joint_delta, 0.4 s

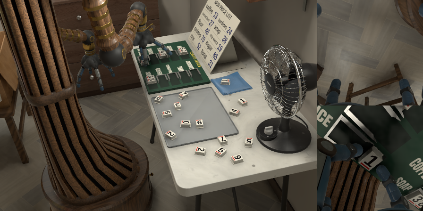R joints 6 5 -57 95 4 -98 156, 406 113 777, 0 0 -100, -24 -97 0, 43, tips 0 -31 179, 143 0 159, 0 31 179, -141 0 161. L joints -1 -30 23 89 13 -62 65, 198 419 567, 0 0 -100, 0 -100 0, 195, tips 0 110 179, 110 0 179, 0 -110 179, -110 0 179. Torso joints 508. Base. Camera -242 -1572 1774, 31 75 -58, 90 -44 -8

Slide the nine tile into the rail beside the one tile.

R499500501511500489500502t500499500i502500499m500502500r496500498 B500500500
